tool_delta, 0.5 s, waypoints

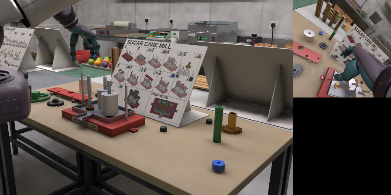R -241 180 1184, 1 100 0, 72 0 69, 69, tips 15 5 124, 24 88 126, 6 88 125, -10 41 65, -21 40 59. Base. Camera 391, 0 28 96, 100 -1 0

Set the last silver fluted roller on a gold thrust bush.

R499500499500500500499t500500500i500500500r500500500l500500500 B496565500
